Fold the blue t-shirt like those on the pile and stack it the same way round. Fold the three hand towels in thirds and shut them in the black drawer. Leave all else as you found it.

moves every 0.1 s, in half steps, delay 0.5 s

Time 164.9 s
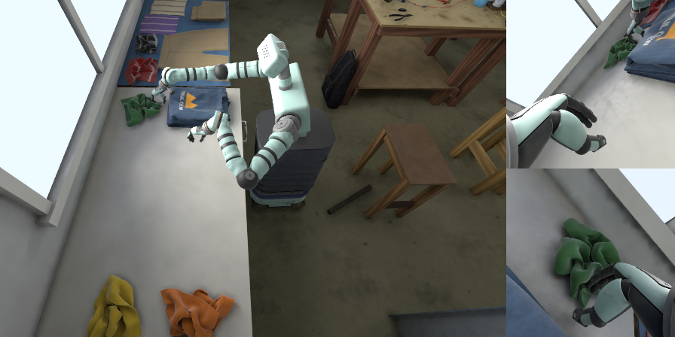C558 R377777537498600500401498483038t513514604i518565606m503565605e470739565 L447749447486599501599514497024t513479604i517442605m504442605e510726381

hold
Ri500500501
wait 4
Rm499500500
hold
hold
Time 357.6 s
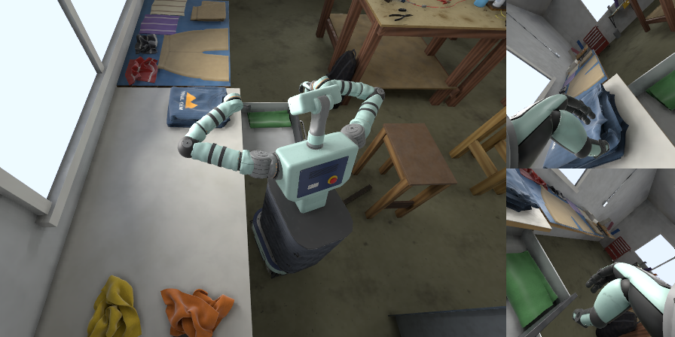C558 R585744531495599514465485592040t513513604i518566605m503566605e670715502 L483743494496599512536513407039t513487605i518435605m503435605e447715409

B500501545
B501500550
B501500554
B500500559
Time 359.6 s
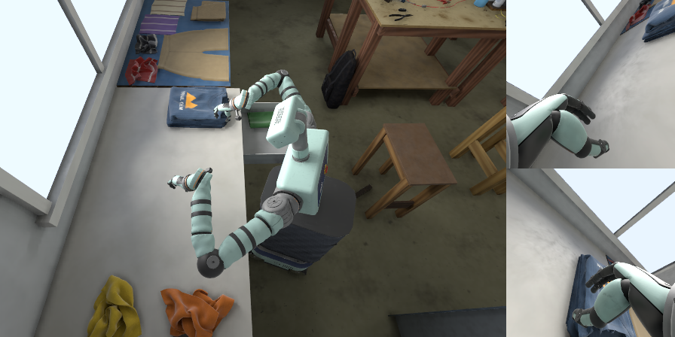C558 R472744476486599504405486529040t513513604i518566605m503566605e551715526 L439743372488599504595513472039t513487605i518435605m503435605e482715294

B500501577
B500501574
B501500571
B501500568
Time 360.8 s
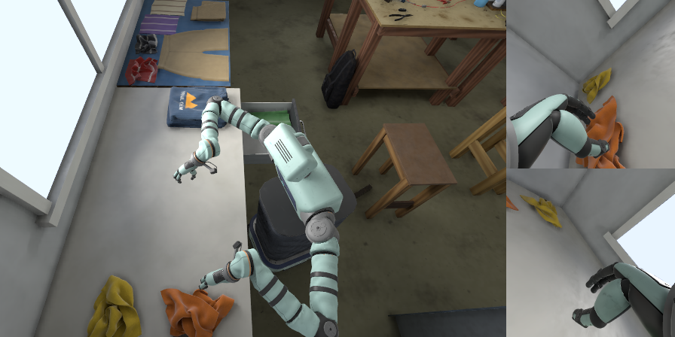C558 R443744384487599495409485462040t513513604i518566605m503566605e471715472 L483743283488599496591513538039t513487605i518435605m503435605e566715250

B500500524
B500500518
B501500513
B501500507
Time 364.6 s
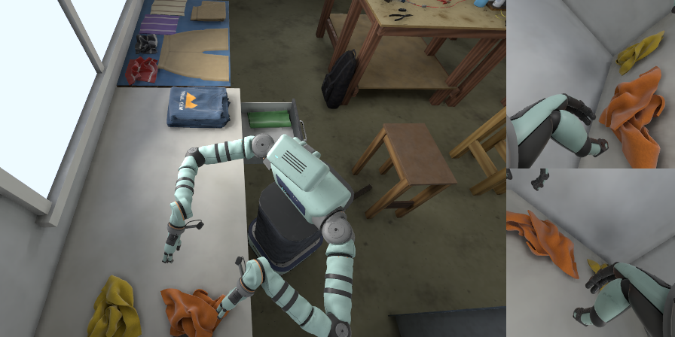C558 R440758310494599486464484408036t513515604i518564605m503564605e452734411 L493751266483597482565525571036t513485605i518437605m503436605e579724250

R496506452496482502500 L486504506497494503500
R496506461499484501500 L489504506497494503500
R499502477
R503498494499498501500 L500498503
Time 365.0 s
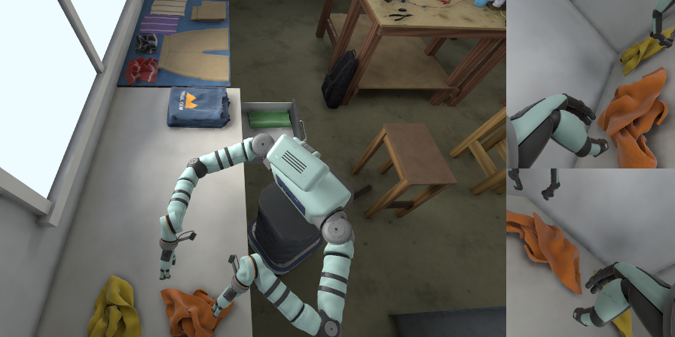C558 R438762297497599485480485403036t513515604i518564605m503564605e455736398 L489754268482596478560528575036t513485605i518437605m503436605e572726252

hold
hold
R501500499501508499500 L500502503493500504500t500503500i500497500m500497500
R503506491503516500500 L500506503486500509500
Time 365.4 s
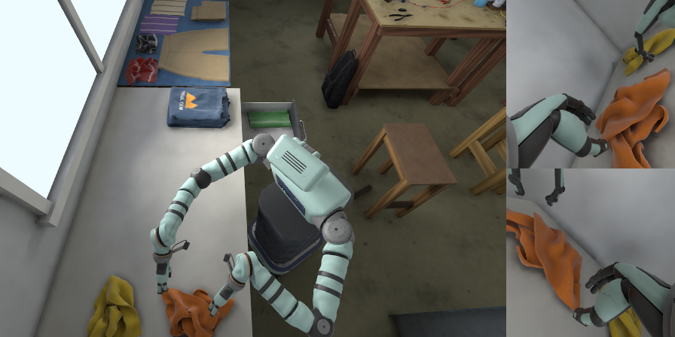C558 R436765286499599484493484402036t513515604i518564605m503564605e461736384 L486756268481595476556531577036t513485605i518437605m503436605e568728254

R502508489503522500500 L500510503483502512500
R502508489504524498500 L500512503481504515500
R504510490504524498500 L500514503481502515500
R504512490506524500500 L497516503481502515500
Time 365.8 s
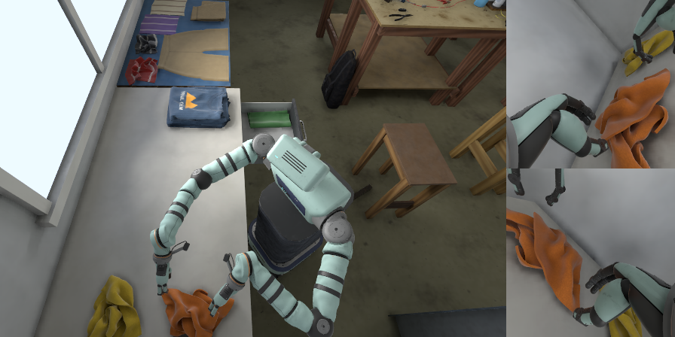C558 R436765286498599483492483402036t513515604i518564605m503564605e461736385 L485756268481595475556531577036t513485605i518436605m503436605e568728254

R503514491506520500500 L496518502483502512500
R503516494503516500500 L496518496486502509500
R503516494 L494520492
R503516494 L493520490e497500500
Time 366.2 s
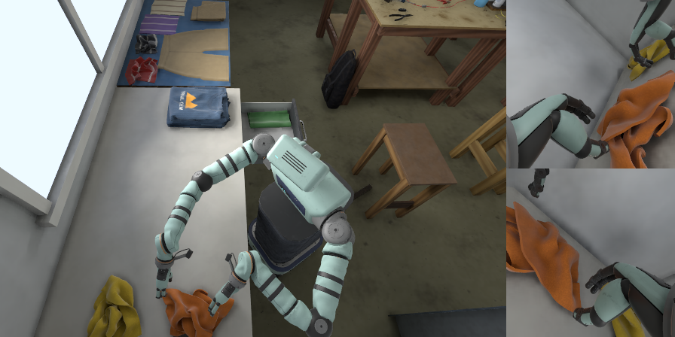C558 R436767283497599487476486404036t513515604i518564605m503564605e462735382 L485759268472589463553546571041t513487605i518434605m503434605e568732254

R503518497 L491520489e496498502
R501518501 L491518489
R501514501 L493516490
R503512503 L496514493
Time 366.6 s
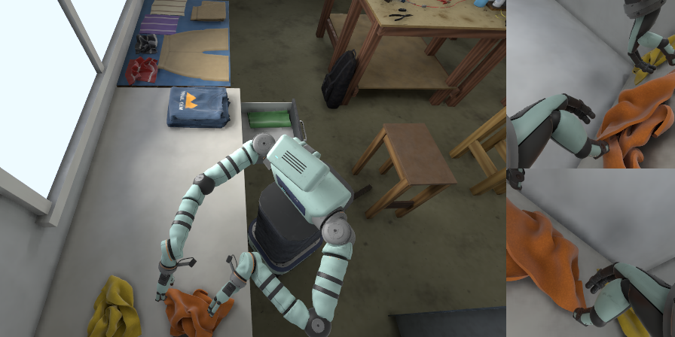C558 R437771281496599490463490408036t513515604i518564605m503564605e465735378 L483763267464581454550558564041t513487605i518434605m503434605e569737255

R503506503 L498506496
Lt500501500
hold
hold
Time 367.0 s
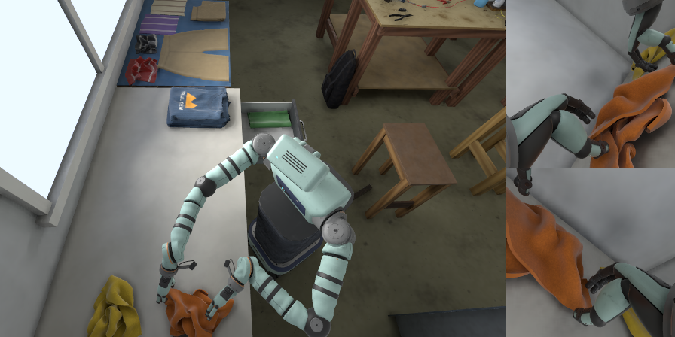C558 R437776280496599490463490408036t513515604i518564605m503564605e466737377 L481768264464581454550558564041t513488605i518434605m503434605e568738255

R500498503
R500502503
R503502503
R503502503 Lt500502500
R503504503
R502504504
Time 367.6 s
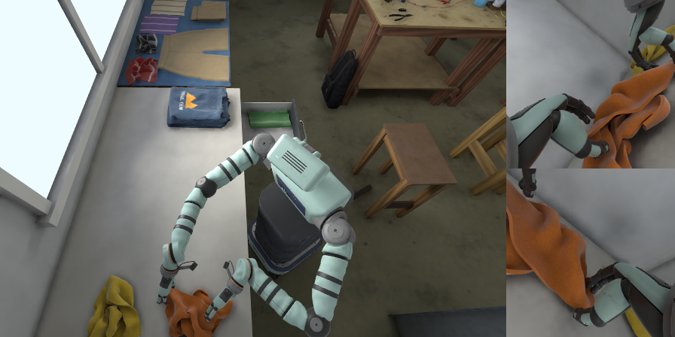C558 R437778280496599490463489408036t513515604i518564605m503564605e467738376 L481770263464581454550558564041t513487605i518434605m503434605e569738255

R500504503
Rt501499501
hold
hold
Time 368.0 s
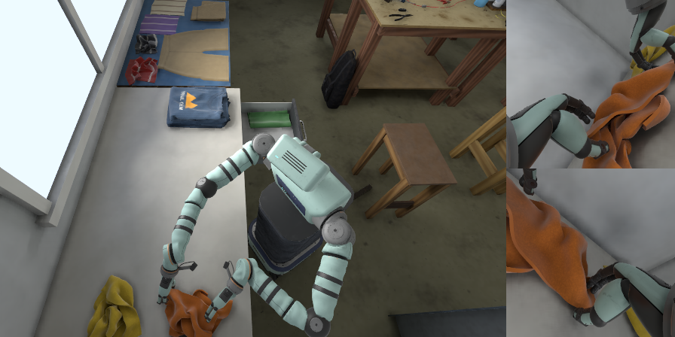C558 R437779279496599490463489408036t513515604i518564605m503564605e467738376 L481770263464581454550558564041t513488605i518434605m503434605e569738255

R500506503
Lt500502500
hold
hold
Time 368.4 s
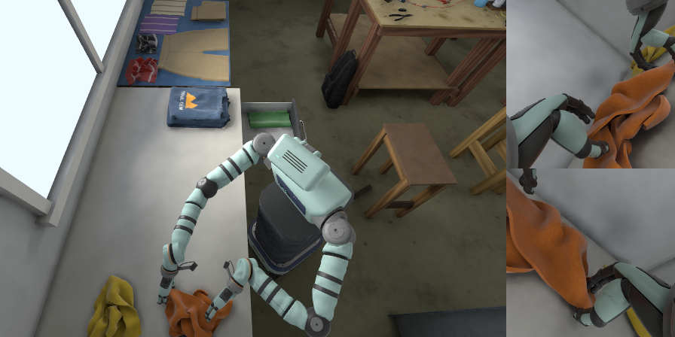C558 R437779279496599490463490408036t512515604i518564605m503564605e467738376 L481770263464581454550558564041t513488604i518434605m503434605e569738255

Rt500504500i500495500m500495500 Lt500496500i500505500m500504500
Lt500495500
Rt500505500i500495500m500495500 Li500505500m500504500
Ri500495500m500495500 Lt500496500i500505500m500504500
Rt500505500i500495500m500495500 Lt500496500i500505500m500504500
Rt500505500i500495500m500495500 Lt500496500i500505500m500504500
Rt500506500i500495500m500495500 Lt500496500i500505500m500504500
Rt500506500i500495500m500495500 Lt500496500i500505500m500504500
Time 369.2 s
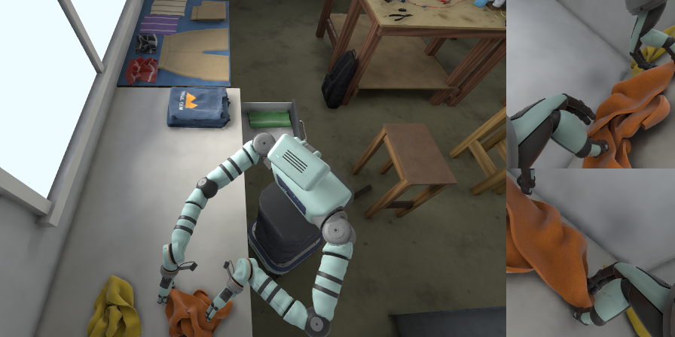C558 R437779279496599491463490408032t512516604i518560605m503560605e468738375 L481770263464581454550558564035t513485604i518437605m503436605e568738255

Rt500507500i500494500m500495500 Lt500496500i500505500m500504500
Rt500508500i500494500m500495500 Lt500496500i500505500m500504500
Rt500508500i500494500m500495500 Lt500496500i500505500m500504500
Rt500508499i500493499m500495500 Lt500495500i500505500m500504500
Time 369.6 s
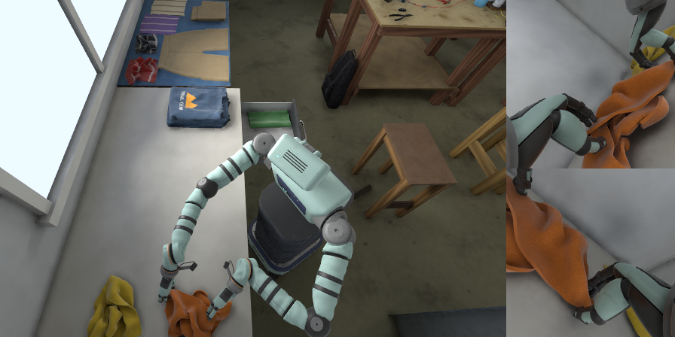C558 R437779280496599491463490408025t512517605i518554605m503555605e468738375 L481770263464581454550558564026t513480604i518443605m503441605e568738255

Rt500508499i500493499m500495500 Lt500495500i500505500m500504500
Rt501508499i500494498m500495500 Lt500495500i500506500m500504500
Ri500495499m500495500 Lt500495500i500506499m500505500
Rt501505499i500499500m500498500 Lt500495500i500507498m500505500
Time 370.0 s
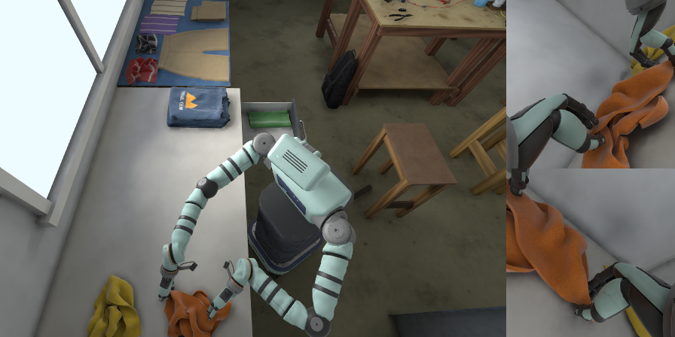C558 R437779279496599490463490408014t512521605i518548606m503548605e468738375 L481770263464581454550558564016t513476605i518449605m504446605e568738255

R502506504t502518494i498490496m500494497 Lt500494500m500505500
Rt504531487i497481491m501490494 Lt500492499m500506499
Rt506539479i497475486m501487492 Lt500496499m500506500
Lm500507499
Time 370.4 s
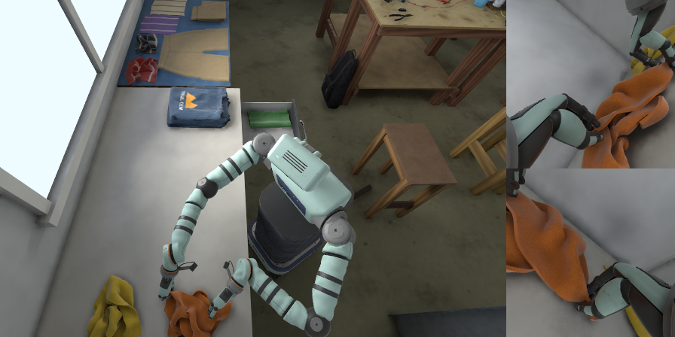C558 R437779279496599490463489408005t512526605i518543606m503543606e467738375 L481770263464581454550558564006t513471605i518455606m504451605e568738255

Lt501493498i499500500m500502499
Lt502478493i498508497m501505496
Rm500487492 Lt504466485i497516492m501509494
L500500500t506460477i497523487m501513492
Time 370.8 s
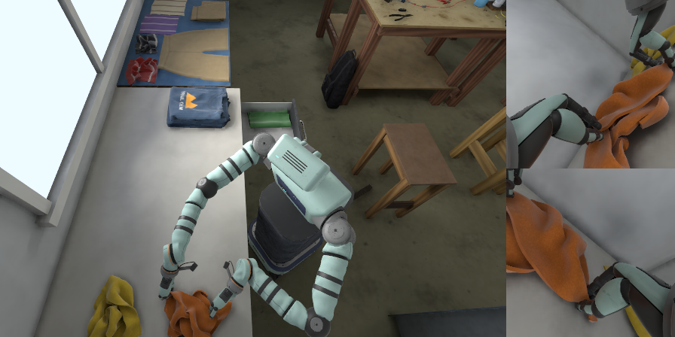C558 R437779279496599490463489408002t512527605i517542605m503542606e467738376 L481770263464581454550558564000t512470606i519459605m503455606e568738255

hold
Rt505538479 Lt506466480m502515492
hold
Ri497476486
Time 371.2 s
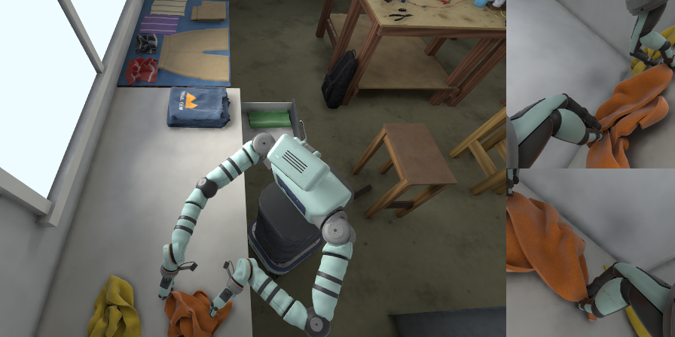C558 R437779279496599490463489408001t512528605i518541605m504542605e467738376 L481770263464581454550558564000t512469606i518458605m503457606e568738255

Lt507467480
R502502504 L499494501m503516491
R502488504 L499482504
R503472506 L499468510
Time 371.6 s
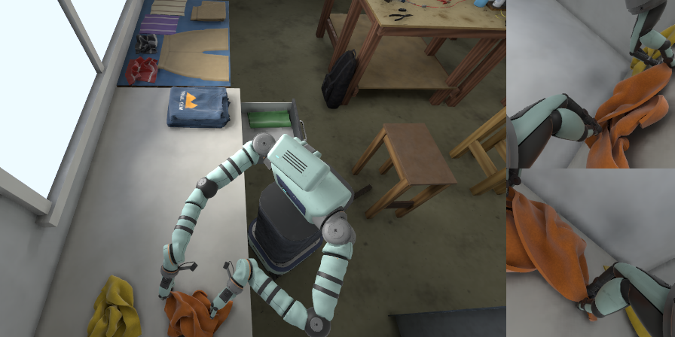C558 R437779279496599490463489408001t512528605i518541605m504542605e467738376 L481770263464581454550558564000t510460604i517464603m502455606e569738255

R504456507m501486492 L500458514
R505448510 L502456516e490480499
R506446511496502502500 L502456513501498499500
R507448512492504503500 L499456513504498496500
R508448515489504503500 L499456513507496496500
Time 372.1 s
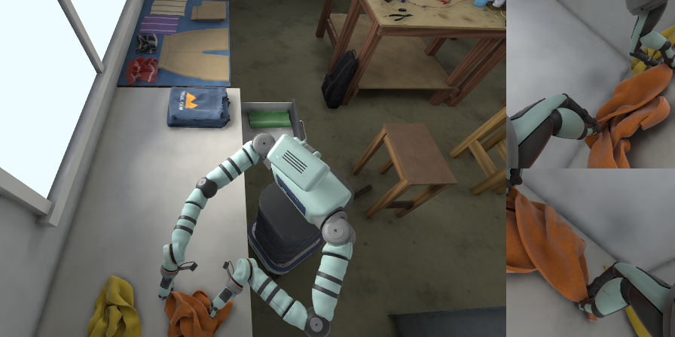C558 R437778279496599490463489408001t512528605i518541605m504542605e467738376 L480769263464581454550558564000t510459604i517464603m503455607e568738255

R506448517487504505500 L502458513506496497500
R506448517487504505500 L503458514504496496500
R506448517487504505500 L502458513505496494500e485480505
R506450520487504505500 L502460513507496496500e485478505
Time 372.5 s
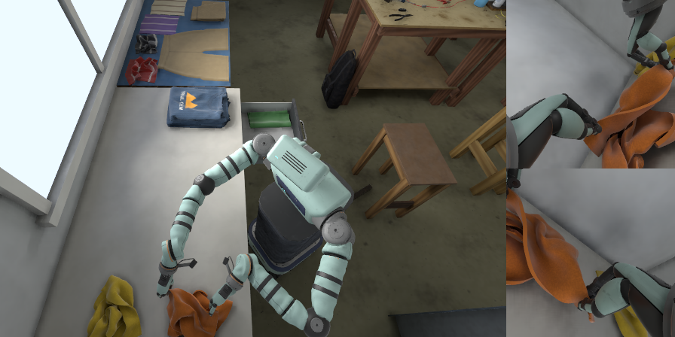C558 R437767281495599488462487408001t512528605i518541605m503542606e463734380 L480759266465582455550557565000t510459604i517464603m503455607e566734255

R506454522489502506500 L503464511507496496500
R503458520490502505500 L505468510506496497500
R501462517492502503500 L505474510503498497500
R502476513 L504484507501498499500
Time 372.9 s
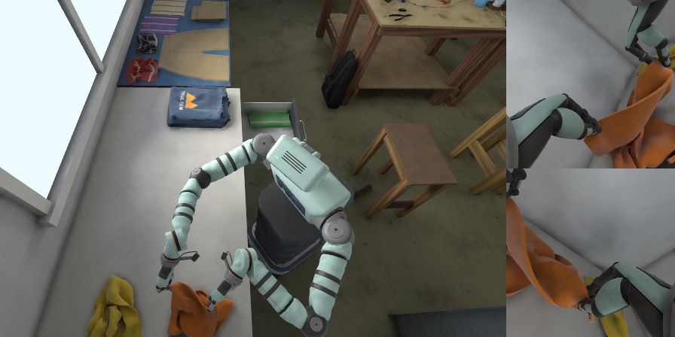C558 R438756283490597479460477411001t512528605i518541605m503542606e459732386 L481750268469585458550552569000t510459604i517464603m503455607e563730256

L502492504
hold
hold
L503498503
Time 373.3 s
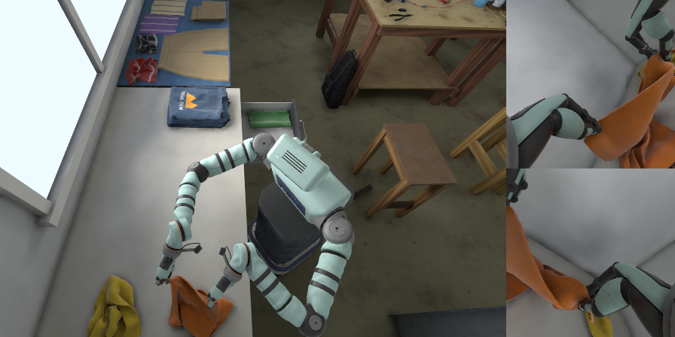C558 R439747286487595472459469414001t512528605i518541605m503542606e457731390 L481744270473588461549548572000t510459604i517464603m503455607e561727256

hold
hold
L504496504
hold
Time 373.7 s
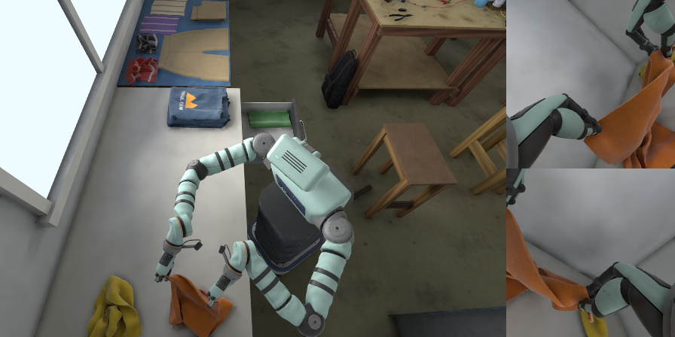C558 R439745288486594470459467415001t512528605i518541605m503542606e457730392 L481742270474588461549547573000t510459604i517464603m503455607e560727257

hold
L501498501
hold
R503488506499502501500 L502488504
R502472513494506503500 L503472508499502501500
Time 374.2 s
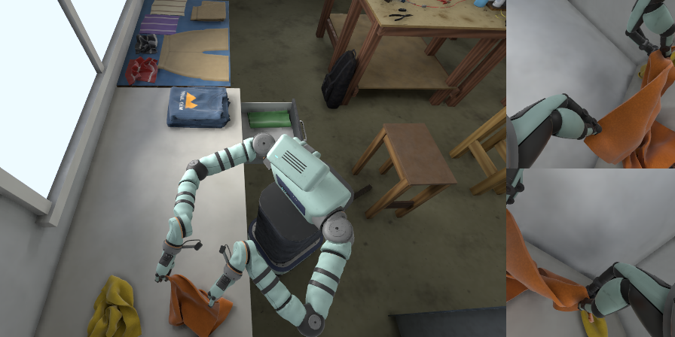C558 R439745288486594470459467415001t512528605i518541605m503542606e457730392 L481742271473588461549547573000t510459604i517464603m503455607e561727257

R502460521493508504500 L502460510497506503500
R504454525494506503500 L500454508497506503500
R505450527494506503500 L500452508496504502500
R505448527493508504500e492478517 L500452511494504503500
R505446527493510504500 L499448513496506504500
R505444527493510504500 L499446510496506504500
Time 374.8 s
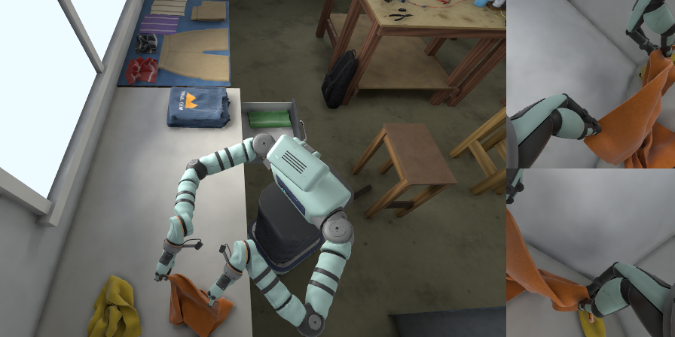C558 R439741289483593469457465417001t512528605i518541605m503542606e456729394 L481739271472588461550548572000t510459604i517464603m503455607e560725256

R507442528492508506500i497476486 L499444510496506504500
R507440528492508506500 L497442509496506504500
R504438528492510506500 L497440509494508503500
R502438527492510506500 L499440510493508504500
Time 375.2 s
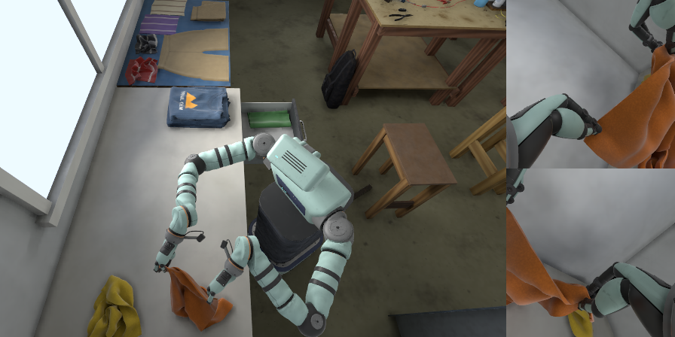C558 R439731295479591465453459422001t512528605i518541605m503542606e454725398 L481729273469586459552551569000t510459604i517464603m503455607e560720257

R502436527492510506500 L500440508495506506500
R505436527492510506500 L499438507495506506500
R507436528492512506500 L499438507495508506500
R508434529492512509500 L499438507493508507500
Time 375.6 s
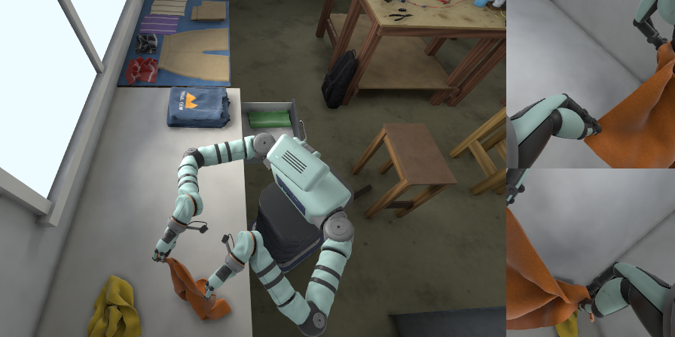C558 R440720300473588462450453427001t512528605i518541605m503542606e453721401 L480719274465584459553554565000t510459604i517464603m503455607e559716257

R507436528492510509500 L500436506493508507500e502474504
R506436525492510509500 L497436506493508507500
R506438525492510509500 L496436507493508507500
R505438527492512509500 L495438506493508507500
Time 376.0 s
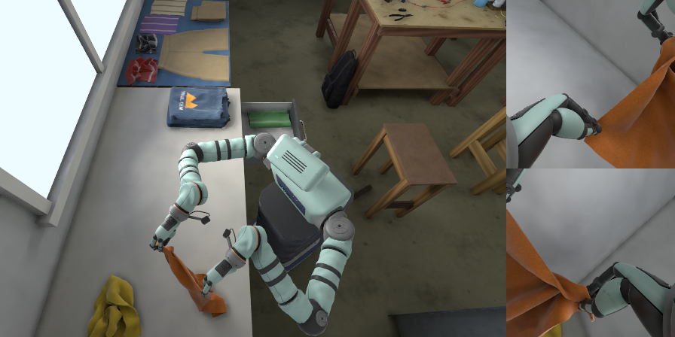C558 R440705306465584458447446435001t511528605i518541605m503543606e452714404 L479704276459581457555559559000t510459604i517464603m503455607e558709258

R504438525492512509500e504472504 L495440506493508507500
R506442522492510509500e506470503 L496440504495508509500
R509444522492510509500 L497442503493508507500
R508444521493510510500 L497444503493508507500
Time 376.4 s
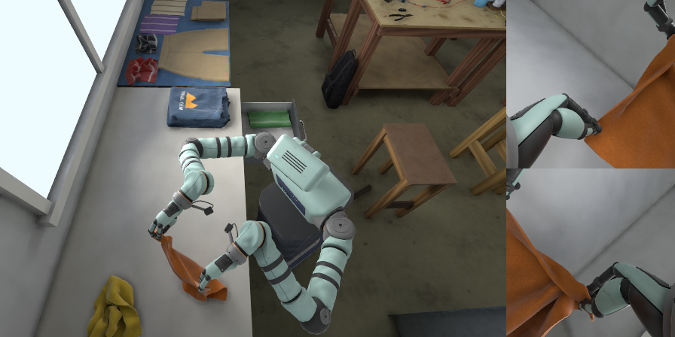C558 R441693311457579456446439442001t511528605i518541605m503543606e453709405 L478692277453577456555564554000t510459604i517464603m503455607e558705259

R506444520495508509500 L497444503495506509500
R506446520493508507500 L496446502493506507500
R505450518493508507500 L496448502495506506500
R503454517493508507500 L497452500496506507500
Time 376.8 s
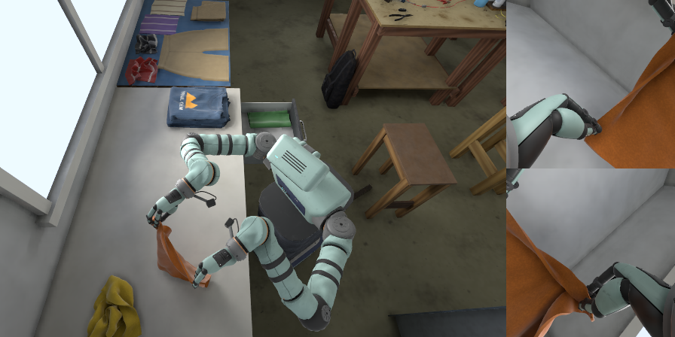C558 R442678316448573455446431452001t511528605i518541605m503543606e454701406 L476678278446572456555570547000t510459604i517464603m503455607e557699261

R503466514495506506500 L499464499496504504500
R503482508 L501482499
hold
hold
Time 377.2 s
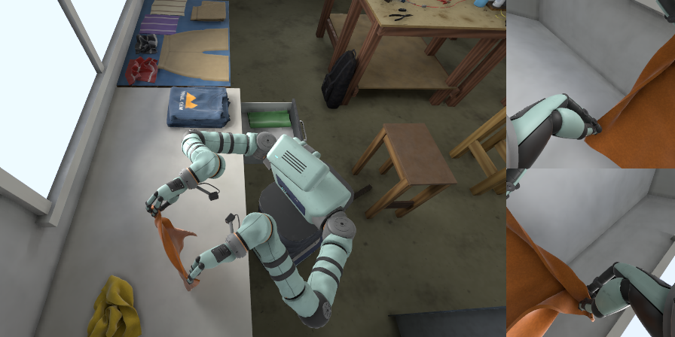C558 R443668319442568455447427458000t511529605i518541605m503543606e456697405 L474667278441568456554574541000t510459604i517464603m503455607e556696263

hold
hold
B500500493
B501501480
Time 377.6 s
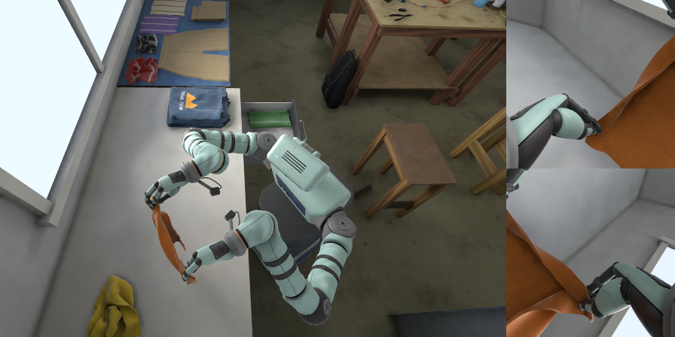C558 R443661322438564455448423463000t511529605i518541605m503543606e457694405 L473660278438565456553576538000t510459604i517464603m503454607e556694264

B502502466
B503503454
B503503444
B503504436
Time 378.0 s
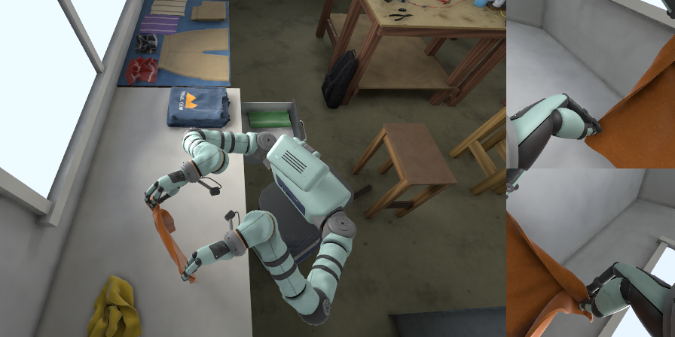C558 R443661322437564455448423463000t511529605i518541605m503543606e457694404 L473660278438565456553576537000t510459604i517464603m503454607e556694264

B504504430
Lm501518490 B504504427
B504504428
B504504432
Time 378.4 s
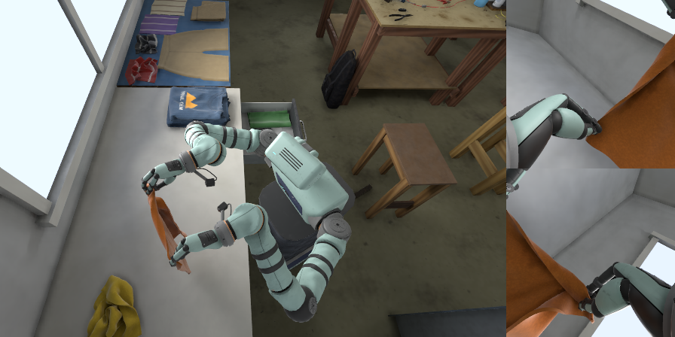C558 R436661337433564463444423469000t511529605i518541605m503543606e460694421 L461660291433565464557576531000t510459603i517464603m503454607e538694268

B503503438
B503503447
B502502458
B501501470
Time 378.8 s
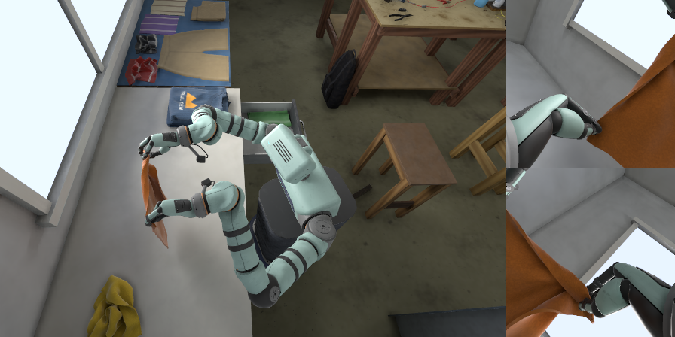C558 R429661364427564476439423480000t511529605i518540605m503543606e466694439 L444660313427565477562576520000t510459603i517464603m503454608e518694275

B501501485
hold
hold
hold
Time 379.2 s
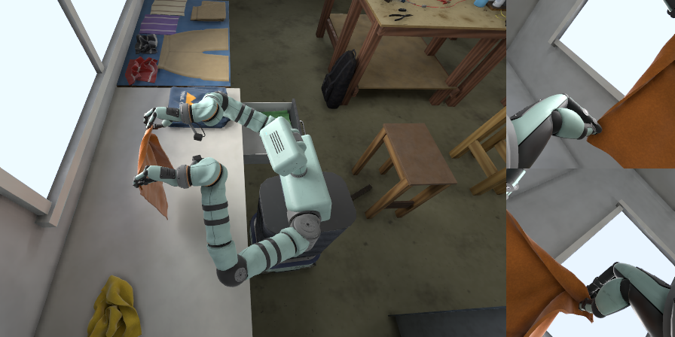C558 R426661392424564490437423492000t511529605i518540605m503543606e477694458 L432660339424565491564576508000t510459603i517464603m504453608e498694288

hold
hold
R504498501 L504496501500500500500
E494492
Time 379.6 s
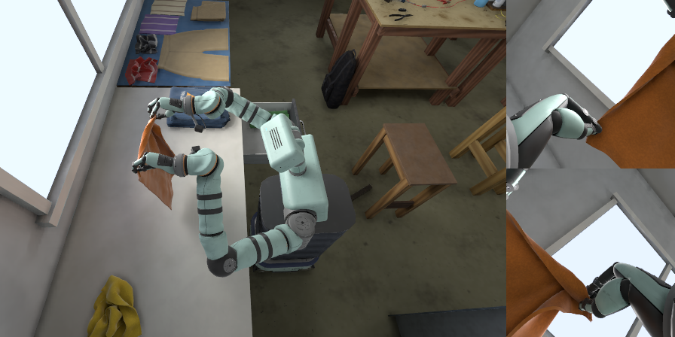C558 R426661400423564495436423496000t511529605i518540605m503543606e481694463 L429660347424565495565576504000t510459603i517464603m504453608e492694292

R502498500 E480475
L502500498 E468459
E468460
hold
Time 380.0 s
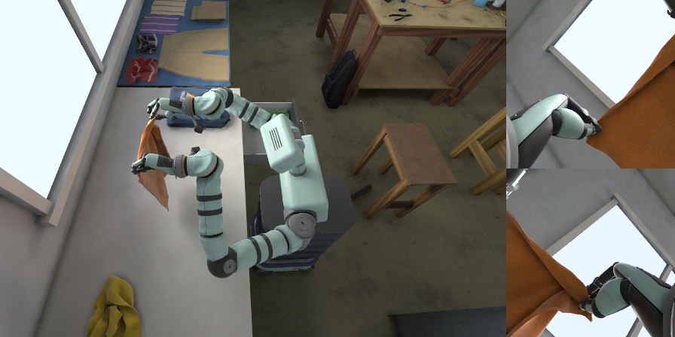C558 R426661400423564495436423496000t511529605i518540605m503543606e481694463 L429660347424565495565576504000t510459603i517464603m504453608e492694292

hold
hold
hold
hold
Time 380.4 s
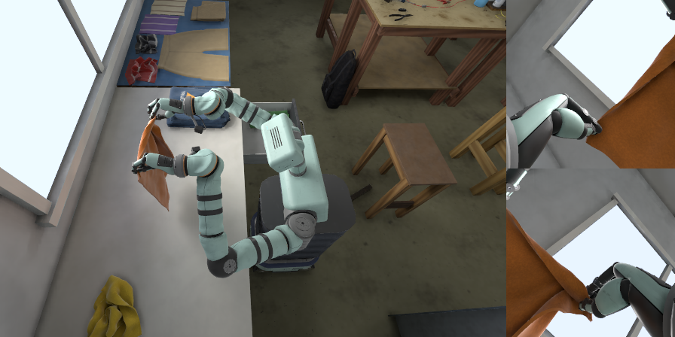C558 R427661399423564495436423496000t511529605i518540605m503543606e481694463 L429660347424565496565576504000t510459603i517464603m504453608e492694292

hold
hold
hold
hold
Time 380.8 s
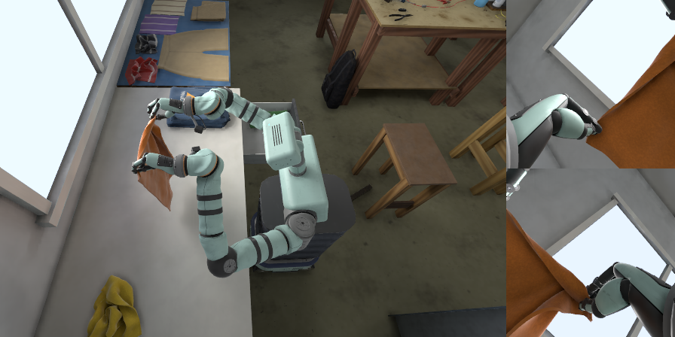C558 R427661400423564495436423496000t511529605i518540605m503543606e481694463 L429660347424565496565576504000t510459603i517464603m504453608e492694292

hold
hold
hold
hold
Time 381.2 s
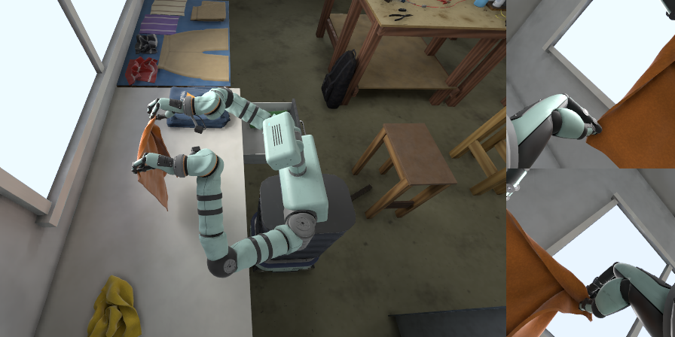C558 R427661400423564495436423496000t511529605i518540605m503543606e481694463 L429660347424565496565576504000t510459603i517464603m504453608e492694292

hold
hold
hold
hold
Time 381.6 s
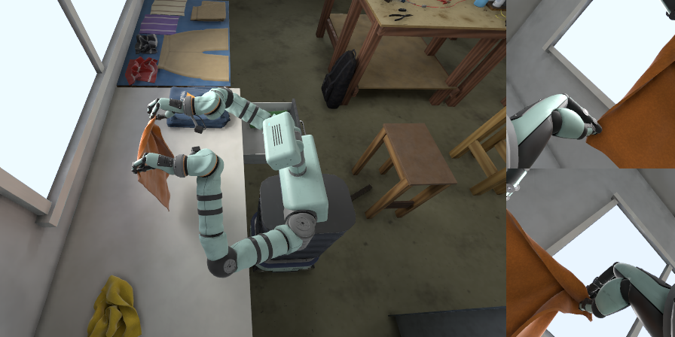C558 R427661400423564495436423496000t511529605i518540605m503543606e481694463 L429660347424565496565576504000t510459603i517464603m504453608e492694292

hold
hold
hold
hold
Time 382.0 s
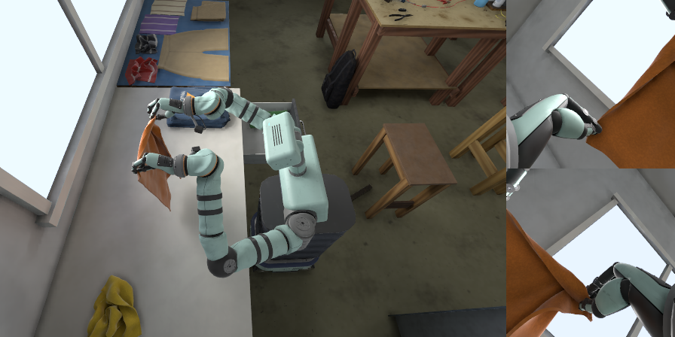C558 R427661400423564495436423496000t511529605i518540605m503543606e481694463 L429660347424565496565576504000t510459603i517464603m504453608e492694292

hold
hold
hold
hold
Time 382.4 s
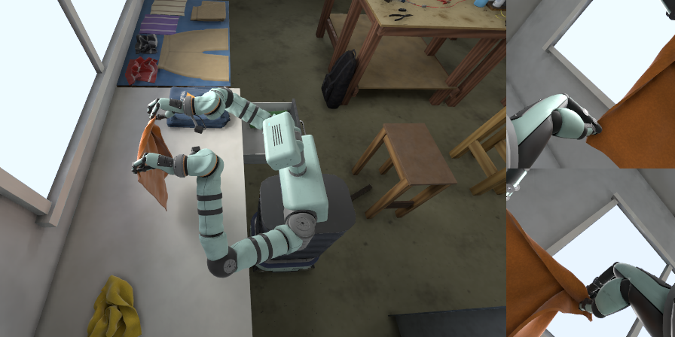C558 R427661400423564495436423496000t511529605i518540605m503543606e481694463 L429660347424565496565576504000t510459603i517464603m504453608e492694292

hold
hold
hold
hold
